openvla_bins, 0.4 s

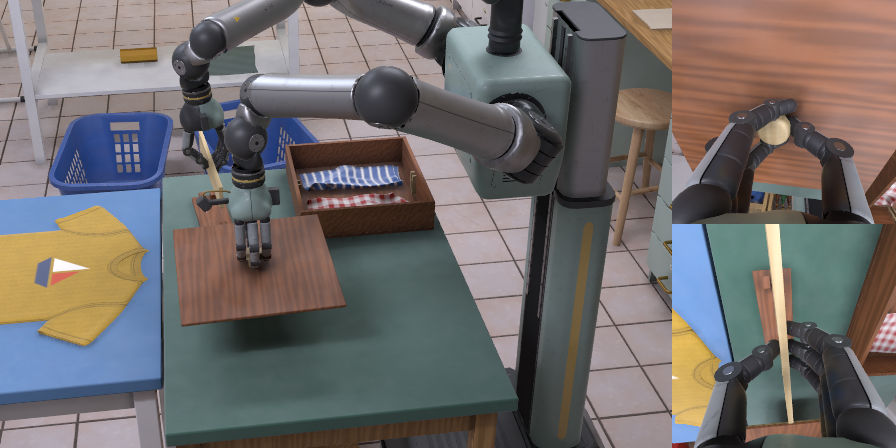R -269 -135 2280, 10 84 53, 96 -22 17, 2, tips 0 -11 144, 23 8 146, 0 8 146, -23 8 146. L -153 57 1975, 2 90 44, -14 -44 89, 17, tips 0 9 142, 23 5 143, 0 -26 146, -23 0 144. Base. Camera 1191, -1 -86 -51

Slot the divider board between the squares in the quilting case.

128 128 127 128 128 128 0 128 128 128 128 128 128 128 128 128 128 128 128 128 128 128 128 128 128 4 128 128 128 128 128 128 128 129 127 128 128 128 128 127 127
